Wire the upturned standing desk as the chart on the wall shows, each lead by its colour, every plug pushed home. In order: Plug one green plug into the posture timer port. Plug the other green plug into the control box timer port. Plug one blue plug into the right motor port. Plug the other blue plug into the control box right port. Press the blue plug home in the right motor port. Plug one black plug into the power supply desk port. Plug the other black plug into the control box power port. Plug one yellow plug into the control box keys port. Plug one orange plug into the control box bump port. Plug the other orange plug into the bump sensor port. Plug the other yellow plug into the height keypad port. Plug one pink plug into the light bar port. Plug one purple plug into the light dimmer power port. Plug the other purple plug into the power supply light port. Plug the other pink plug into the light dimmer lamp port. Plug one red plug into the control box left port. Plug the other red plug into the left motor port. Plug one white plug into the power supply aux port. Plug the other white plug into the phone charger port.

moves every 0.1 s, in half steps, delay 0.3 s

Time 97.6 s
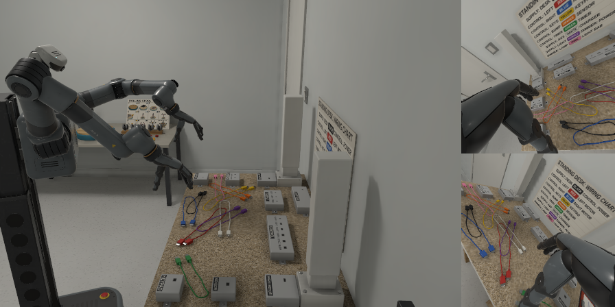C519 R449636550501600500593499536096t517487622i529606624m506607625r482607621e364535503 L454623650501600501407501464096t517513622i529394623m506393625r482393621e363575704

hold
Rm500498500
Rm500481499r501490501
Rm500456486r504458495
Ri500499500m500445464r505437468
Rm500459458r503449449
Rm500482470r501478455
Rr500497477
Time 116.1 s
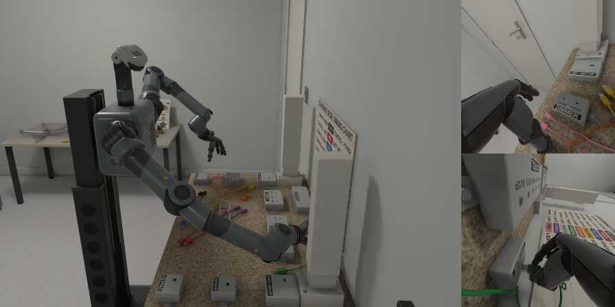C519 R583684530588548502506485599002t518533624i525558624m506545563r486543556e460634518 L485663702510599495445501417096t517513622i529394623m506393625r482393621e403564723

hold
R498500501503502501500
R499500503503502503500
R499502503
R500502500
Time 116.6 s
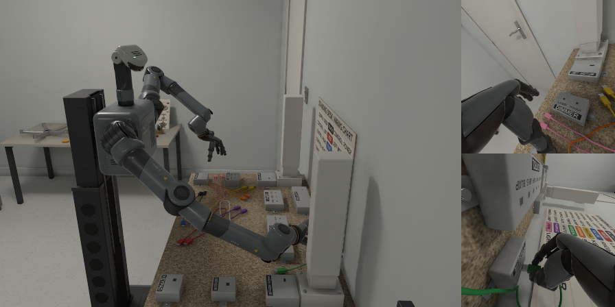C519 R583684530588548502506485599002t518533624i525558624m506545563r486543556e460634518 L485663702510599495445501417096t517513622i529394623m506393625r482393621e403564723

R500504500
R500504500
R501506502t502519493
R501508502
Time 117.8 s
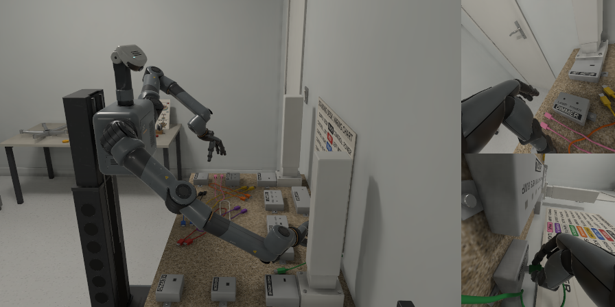C519 R582687531587549502507483598001t515535623i525559624m506545563r486543556e461634521 L485663702510599495445501417096t517513622i529394623m506393625r482393621e403564723

hold
Rt512535481
hold
R499514492503502501500
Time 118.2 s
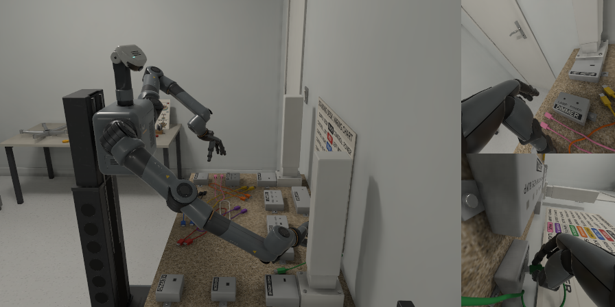C519 R582687531587548502507483598000t514536622i525559624m506545563r486543556e462634522 L484663702510599495445501417096t517513622i529394623m506393625r482393621e403564723

R498512490505502502500
R500514489507500502500
R500512489507500502500
R502508493507500502500t512533482e514492520
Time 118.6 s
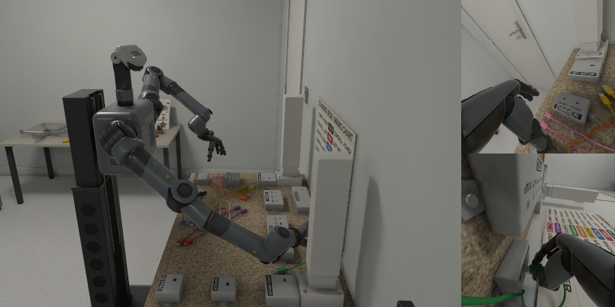C519 R582687531588548502507482598000t514537622i525559625m506545563r486543556e462634522 L485663702510599495445501417096t517513622i529394623m506393625r482393621e403564723

R500508489505500502500
R499510487503502501500e501498502
Rt513533483i497461475
hold
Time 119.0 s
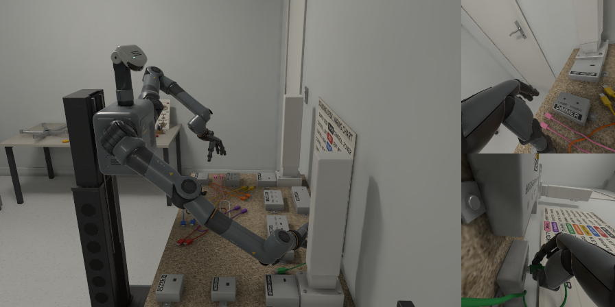C519 R583687531587548505507476597000t514537622i525560625m506545563r486543556e465633527 L485663702510599495445501417096t517513622i529394623m506393625r482393621e403564723

hold
hold
hold
R502508493498500501500
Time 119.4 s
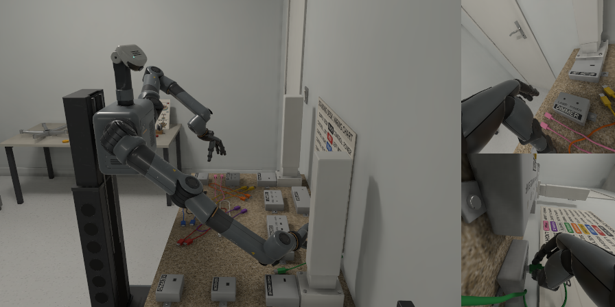C519 R582687530587548506507474596000t515537622i525560625m506545563r486543556e465632527 L485663702510599495445501417096t517513622i529394623m506393625r482393621e403564723

R501510491e497500486
R501512491
R500514489e499496485
R500514489
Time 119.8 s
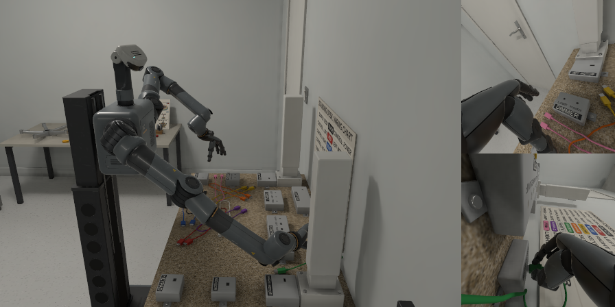C519 R582688530588548506507475596000t516536622i525560625m506545563r486543556e465632527 L485663702510599495445501417096t517513622i529394623m506393625r482393621e403564723

R500516489
R500516489499502503500
R500516489
hold
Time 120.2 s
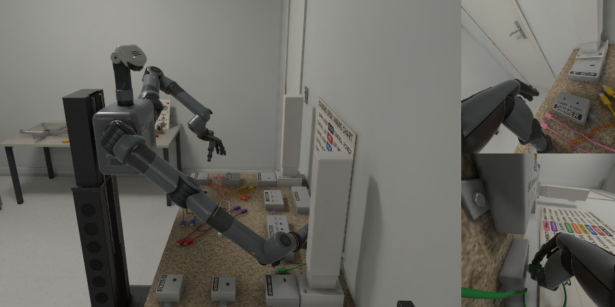C519 R583688529588548507507474596000t517536622i525560625m506545563r486543556e465631524 L484663702510599495445501417096t517513622i529394623m506393625r482393621e403564723

hold
R501518491
R500520489
Rt511534482i497460474e502492493
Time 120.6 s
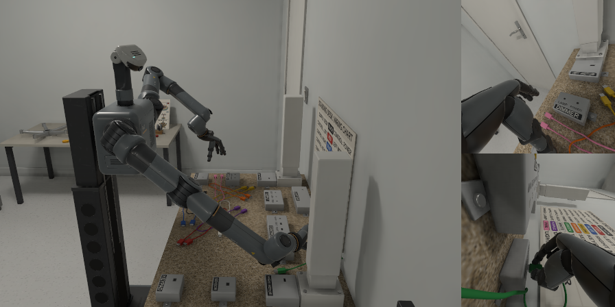C519 R583688529587548506507474596000t517536622i525560625m506545563r486543556e465631524 L484663702510599495445501417096t517513622i529394623m506393625r482393621e403564723

R501516491
R499516492
R500518489e504492499
R500518489
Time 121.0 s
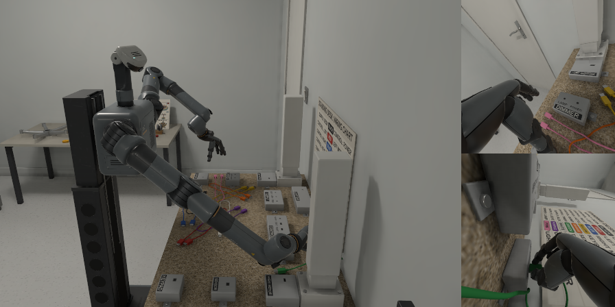C519 R583689529587548507507474596000t517536622i525560625m506545563r486543556e465631523 L484663702510599495445501417096t517513622i529394623m506393625r482393621e403564723

hold
hold
R496520491498502505500e496492478
R498510494497502503500
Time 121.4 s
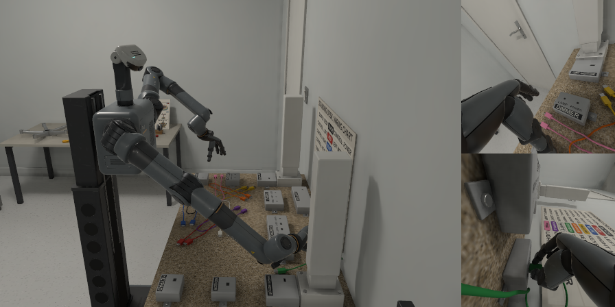C519 R583689529588548507507474596000t517537622i525560625m506545563r486543556e466628523 L484663702510599495445501417096t517513622i529394623m506393625r482393621e403564723

R499504498t505535481i497462476
R499498498498500501500
R499494498
R500488500
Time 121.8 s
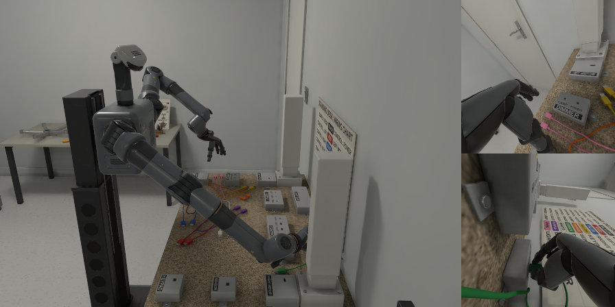C519 R582689529587548506508474596000t517537622i525560625m506545563r486543556e466625518 L484663702510599495445501417096t517513622i529394623m506393625r482393621e403564723

hold
hold
hold
R500492496t504519493i498479491
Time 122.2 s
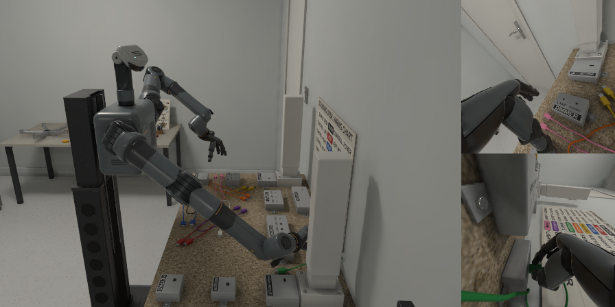C519 R582689530587549506508475596000t515537622i525560625m506545563r486543556e466622514 L485664702510599495445501417096t517513622i529394623m506393625r482393621e403564723

Rt500499500i500499500
R500494496i500501500
Rt499499500i500501500
Rt500499499i500501499
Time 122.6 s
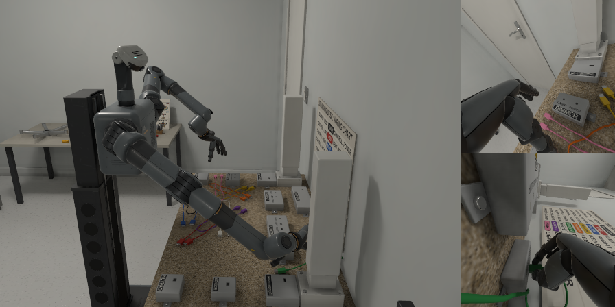C519 R582689530587549506508475596000t515536622i525560625m506545563r486543556e466622514 L485663702510599495445501417096t517513622i529394623m506393625r482393621e403564723

Rt500498499i500501499
Rt501493500i501505499m500499504r500499504
Rt501494501i500505500m500498507r500499505
Rt501495501m500498507r500499505
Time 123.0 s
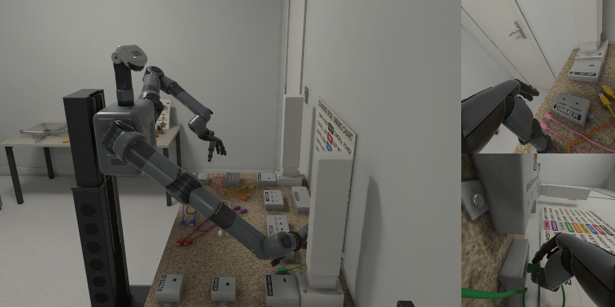C519 R583688529587549506508475597003t515534623i525563625m506545563r486543556e466622514 L485663702510599495445501417096t517513622i529394623m506393625r482393621e403564723

Rt501498501i500499501m500500506r500499505
Rm500501505r500499505
R499502503i500498500r500499504
Rm500500502
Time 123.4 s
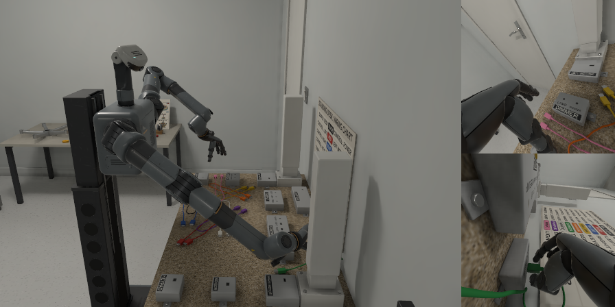C519 R583688529587549505508475597011t516528623i525568625m506543570r487542561e466622514 L485663702510599495445501417096t517513622i529394623m506393625r482393621e403564723

hold
hold
R494498500
R487496501e487492471
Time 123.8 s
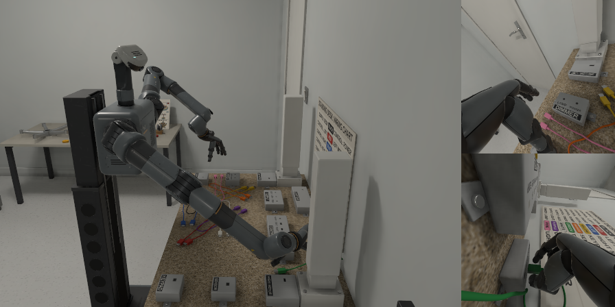C519 R583688530587549505508475597011t516527623i525566625m506544575r487540566e466622514 L485663702510599495445501417096t517513622i529394623m506393625r482393621e403564723

R480492499
R474490499
R467484498
R461482498501498502500
R459476494500496506500
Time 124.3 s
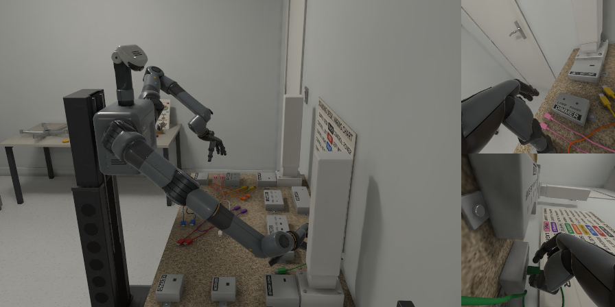C519 R580687530587549505508475597011t516527623i525566625m506544575r487540567e463620508 L485663702510599495445501417096t517513622i529394623m506393625r482393621e403564723

R460472492499494513500
R465476488498492522500
R471480486498492529500
R475486484497492531500
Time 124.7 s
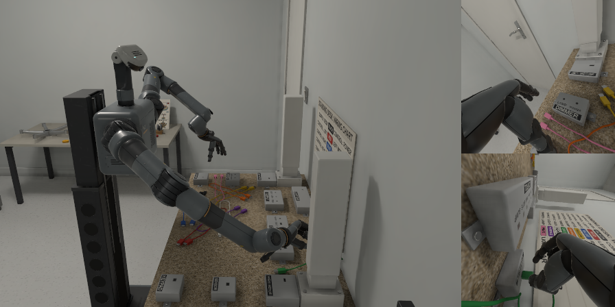C519 R572683529586550506507475597011t516527623i525566625m506544575r487540567e457614497 L485663702510599495445501417096t517513622i529394623m506393625r482393621e403564723

R477490485496494534500
R477492485496494534500
R479492485495494532500
R480494482495496532500
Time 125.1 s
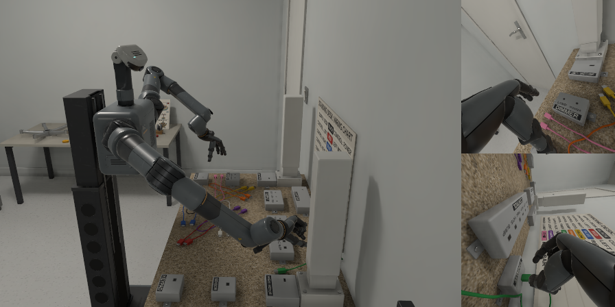C519 R565680526575566509507478597011t516527623i525566625m506544575r487540567e456602493 L485663702510599495445501417096t517513622i529394623m506393625r482393621e403564723

R482496481495496532500
R480500482495494532500
R480504482495494532500e519500521
R479506478495496532500
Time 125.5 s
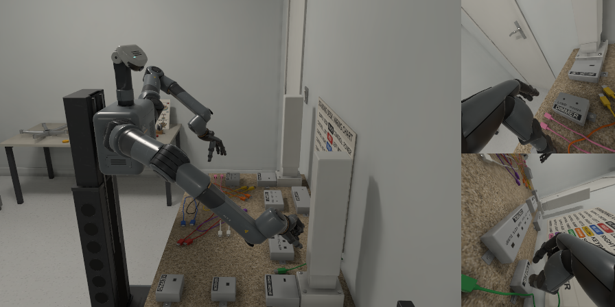C519 R560679524559580510507483598011t516527623i525566625m506544575r487540567e460593495 L485663702510599495445501417096t517513622i529394623m506393625r482393621e403564723

R475512473495496532500e513522517
R473516474495496526500
R469530475496496519500e499528503
R473534480500498511500
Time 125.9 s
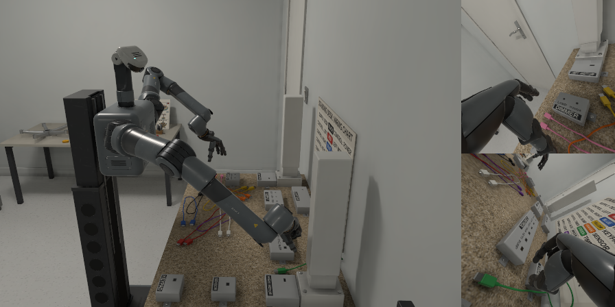C519 R554679519536593508508489599011t516527623i525566625m506544575r487540567e464592499 L485664702510599495445501417096t517513622i529394623m506393625r482393621e402565723

R478534483500500504500
R485532489
R492532495
R497524497
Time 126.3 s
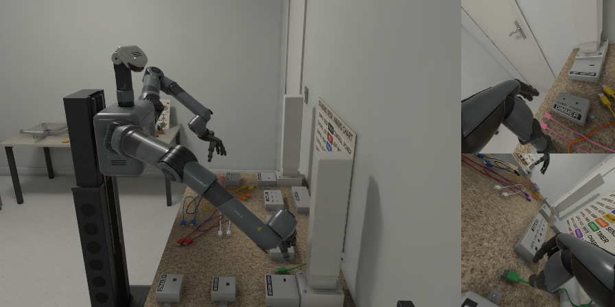C519 R547685514522597507506492599011t516527623i525566625m506544575r487540567e464597500 L485664702510599495445501417096t517513622i529394623m506393625r482393621e402564723

R499516496
hold
R500502500
hold
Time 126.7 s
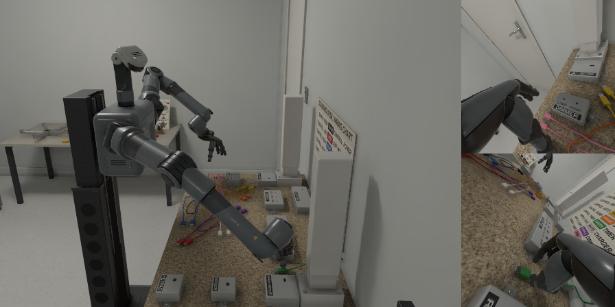C519 R545691512522597507507492599011t516527623i525566625m506544575r487540567e464602500 L485663702510599495445501417096t517513622i529394623m506393625r482393621e402564723

hold
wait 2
R499498498
hold
hold
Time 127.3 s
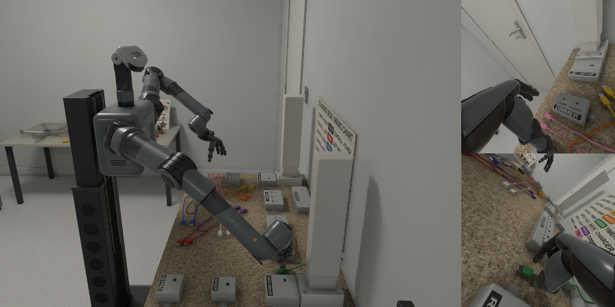C519 R545692512522597506507492599011t516527623i525566625m506544575r487540567e464603500 L485663702510599495445501417096t517513622i529394623m506393625r482393621e402564723

hold
R502506499
R502510499
R501516502
R501518502
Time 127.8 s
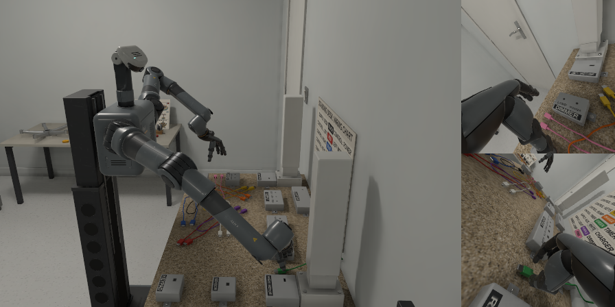C519 R545692511522597506507492599011t516527623i525566625m506544575r487540567e464602500 L485663702510599495445501417096t517513622i529394623m506393625r482393621e402564723

R500518500
R499514498
R498512501
R500508500
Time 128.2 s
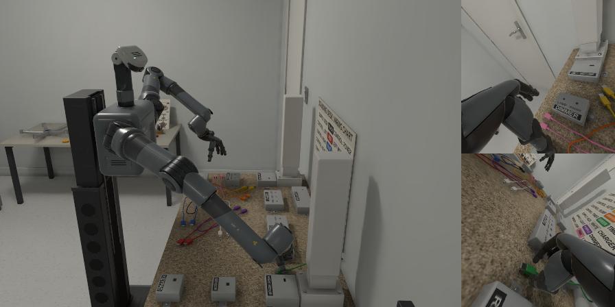C519 R545695512522597507507492599011t516527623i525566625m506544575r487540567e464606502 L485663702510599495445501417096t517513622i529394623m506393625r482393621e402564723

R500504500
hold
Rt501499500
hold
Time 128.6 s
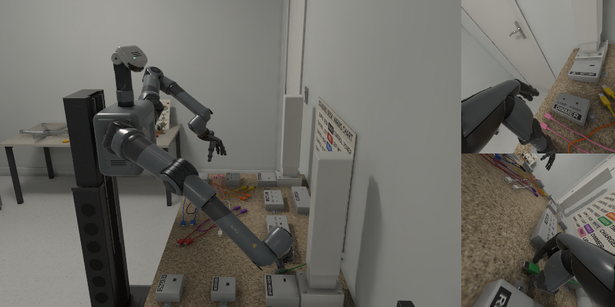C519 R545697511522597506507492599011t516527623i525566625m506544575r487540567e464608503 L485663702510599495445501417096t517513622i529394623m506393625r482393621e402564723

Rt501502500i500497500
Rt500504500i499495500
hold
Rt500504500i499495500
Rt501504500i500495500
Ri500495500
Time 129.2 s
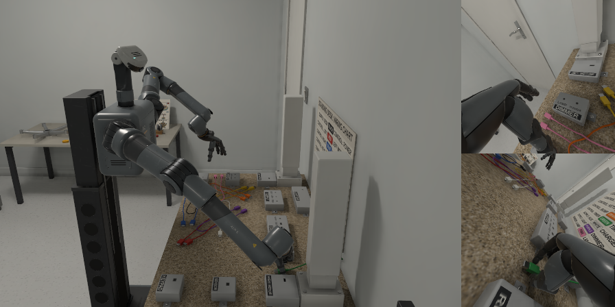C519 R545697511522597506507492599008t516528623i525562625m506544575r487540567e464608503 L485663702510599495445501417096t517513622i529394623m506393625r482393621e402564723

Rt501501500i500498499
Rt501507498i499493497m500500499r500500499
Rt502513496i499488495m500500497r500500497
Rt502516495i499486494
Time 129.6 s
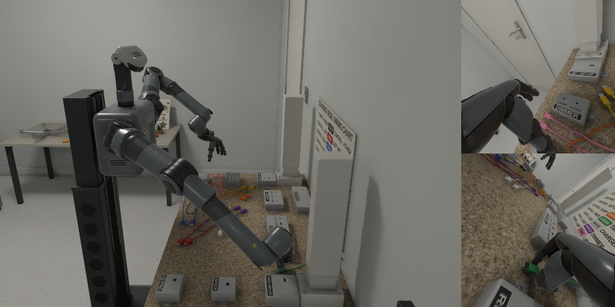C519 R545697511522597506507492599005t516530624i525559625m506544575r487540567e464608503 L485663702510599495445501417096t517513622i529394623m506393625r482393621e402564723

Rm500500497r500500497
Ri499485494m500500497r500500497
Rt504514496m500500497r500500497
Rt504510497i499490496m500500497r500500497
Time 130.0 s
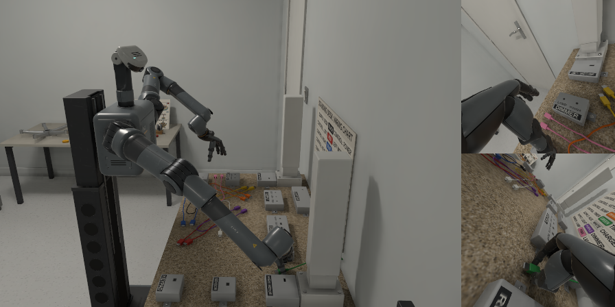C519 R545697511522597506507492599002t515532623i524557624m506544572r487540564e464608503 L485663702510599495445501417096t517513622i529394623m506393625r482393621e402564723

R498498501t504512497i499489496m500500497r500500497
R496492500t505514496i499487495m500500497
R491488499t504511497i499490496m500500497r500501498
R483486500t503506499i499494498m500500497r500501498
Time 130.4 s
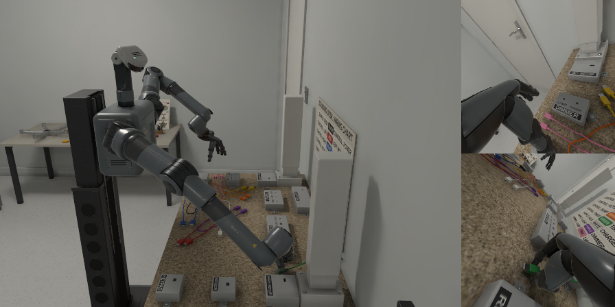C519 R545697511522597506507492599002t515532623i524557624m506544569r487540560e464608503 L485663702510599495445501417096t517513622i529394623m506393625r482393621e402564723

R472486500m500501498r500501499
R462486502500502500500r500501499
R456490504500510500500r500501500
R455494505500520500500
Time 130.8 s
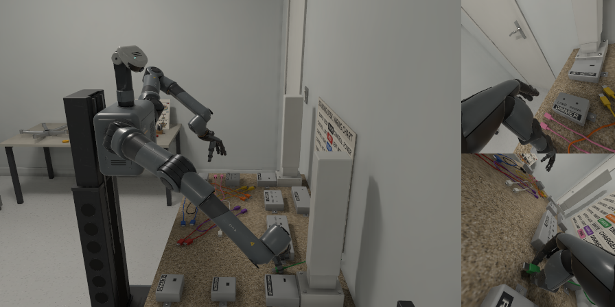C519 R542695512522597506507492599003t516531623i524558625m506544564r487541557e463604500 L485663702510599495445501417096t517513622i529394623m506393625r482393621e402564723

R460496507502528499500
R465496509502532499500
R472498511500534500500t502509498i499492497
R475500512501534502500t502510497i499490496
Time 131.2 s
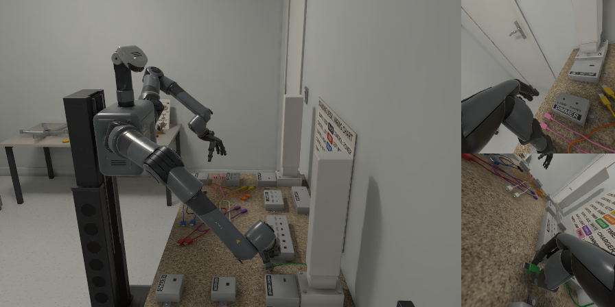C519 R534694512522597504514492599004t516531623i524558625m506545564r486542557e455594491 L485663702510599495445501417096t517513622i529394623m506393625r482393621e402564723

R476502511500534500500t503512497i499488496r500500499
R478502510500534500500t502509498i499491497
R480502510500532500500t503506498i500494498
R484504508502532499500t503507498i500493497
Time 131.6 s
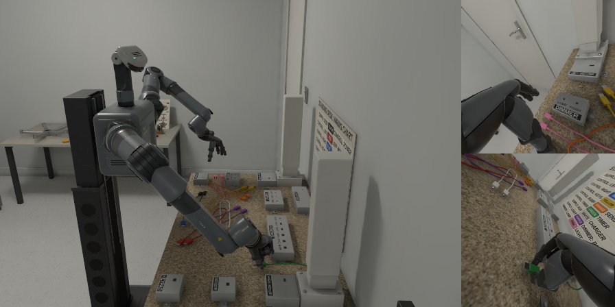C519 R528693515523597499538492592003t516531623i524558625m506545564r486542557e446590484 L485663702510599495445501417096t517513622i529394623m506393625r482393621e402564723

R487506509500532500500i500494498
R487508511500530500500t502508498i499492497
R489508511499526498500t502507499i500493498
R490510506499522498500t502507498
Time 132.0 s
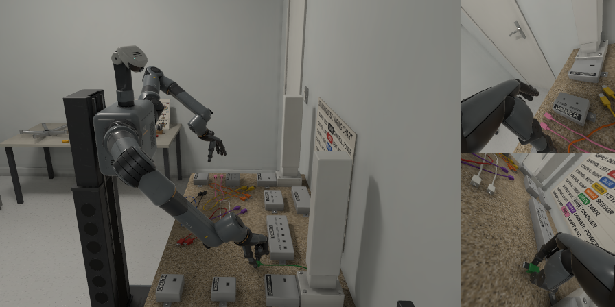C519 R523694517521597493562492578004t516531623i524558625m506545564r486542556e437591480 L485663702510599495445501417096t517513622i529394623m506393625r482393621e402564723

R495510504500514500500r500500501
R500512504500506500500
R501510502t502506499
hold
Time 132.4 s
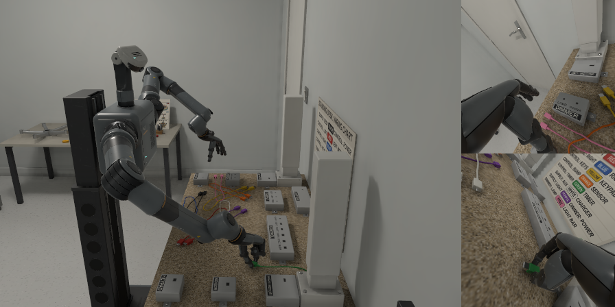C519 R521696519520597489575492565003t516531623i524558625m506545564r486542556e429599477 L485663702510599495445501417096t517513622i529394623m506393625r482393621e402564723

Rt502507498i499492497
Rt502508498
Rt502505499i500494498
Rt501502499i500497499
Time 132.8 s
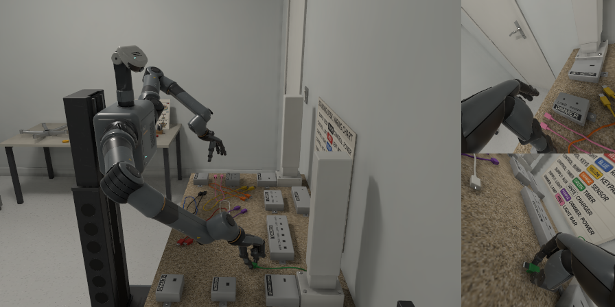C519 R521697520520597489576492564003t516531623i524558625m506545564r486542557e429601477 L485663702510599495445501417096t517513622i529394623m506393625r482393621e402564723

Rt500499500i500501500
R500502500t500499500
Rt500498500i500502500
Rt500497500i500502500
Rt500495500i500504500
Rt501494501i501507500m500499505r500499504
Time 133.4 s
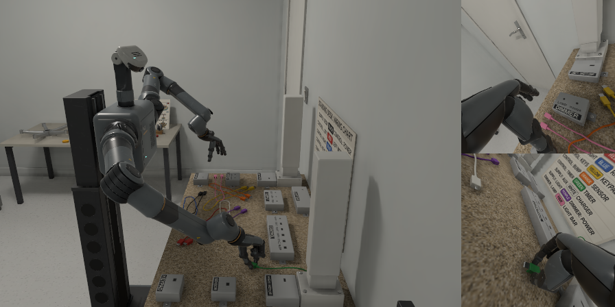C519 R521697520520597489576492564005t516531623i525559625m506545564r486542557e429601477 L485663702510599495445501417096t517513622i529394623m506393625r482393621e402564723

Rt502493501i501508500m500499507r500499505
Ri501504500m500499507r500499505
Rt502494501i500501500m500500506r500499505
Rt501499501m500500505r500499505
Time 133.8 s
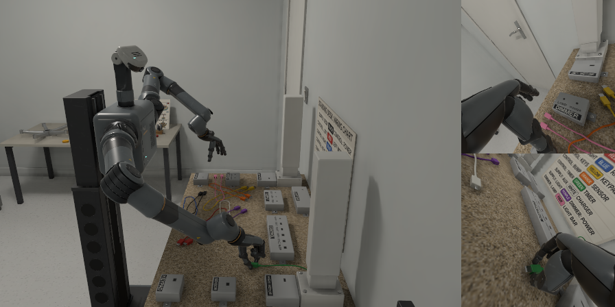C519 R521697520520597489576492564009t516528623i525563625m506544565r487542558e429601477 L485663702510599495445501417096t517513622i529394623m506393625r482393621e402564723

Rt501506500i500494499m500500502r500499502
Rt501512498i499489497m500500497r500500498
Rt500499500i500500501m500500499r500500499
Rt500497500i500504501m500500501r500500502
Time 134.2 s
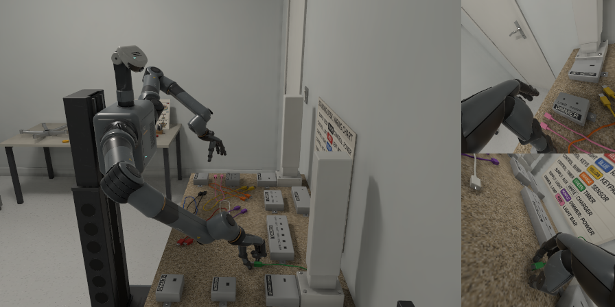C519 R521697520520597489576492564013t517525623i525568625m506543574r487540565e429601477 L485663702510599495445501417096t517513622i529394623m506393625r482393621e402564723

Rt500493501m500500503
Rt500494501
R499496498t500494501
R499490498503500503500t500495501
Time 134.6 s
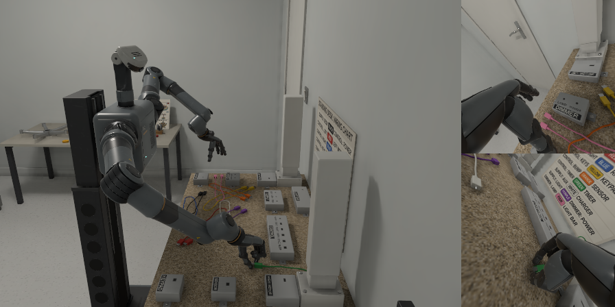C519 R521697520520597489576492564007t517530623i525564625m506543573r487540565e429601477 L485663702510599495445501417096t517513622i529394623m506393625r482393621e402564723

R502490499507498508500
R504492499509496513500t500501500
R504496500513496517500t500502500
R504498500514498518500
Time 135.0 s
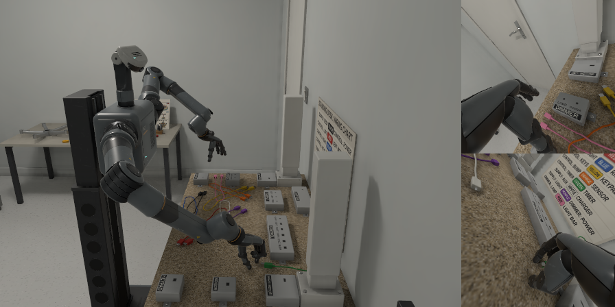C519 R521697520519597489576492564013t517525623i525566625m506543575r487540567e429600477 L485663702510599495445501417096t517513622i529394623m506393625r482393621e402564723

R504500499514498520500
R505496492518496523500t500501500e578444551
R506494489518494525500
R503498492517494528500e558488546
